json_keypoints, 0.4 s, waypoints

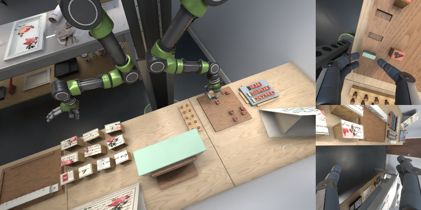R 217 -596 1082, 26 -72 -65, 22 -61 76, 126, tips 0 -75 146, 12 74 147, -12 74 147. L 138 338 904, -3 -1 -100, 91 42 -4, 41, tips 0 30 146, 12 -29 147, -12 -29 147. Base. Camera 611 -22 1799, -46 -2 -89, 15 98 -10
{"right": {"points": [186.0, -509.8, 1159.7, 201.5, -551.4, 1026.4, 233.5, -640.2, 1137.9], "thumb": [0.0, -74.9, 145.6], "index": [11.5, 73.7, 146.7], "middle": [-11.5, 73.7, 146.7]}, "left": {"points": [142.1, 339.9, 1023.9, 166.0, 351.0, 902.9, 110.3, 325.4, 905.1], "thumb": [0.0, 29.8, 145.5], "index": [11.5, -28.6, 146.8], "middle": [-11.5, -28.7, 146.6]}, "base": [0.0, 0.0, 0.000]}

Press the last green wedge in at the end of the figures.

{"right": {"points": [186.2, -509.8, 1159.6, 201.5, -551.4, 1026.3, 233.6, -640.3, 1137.8], "index": [11.5, 73.6, 146.8], "middle": [-11.5, 73.6, 146.8]}, "left": {"points": [142.8, 340.9, 1012.2, 166.7, 352.0, 891.2, 111.0, 326.4, 893.4], "thumb": [0.0, 29.8, 145.4], "index": [11.5, -28.7, 146.8], "middle": [-11.5, -28.8, 146.5]}}
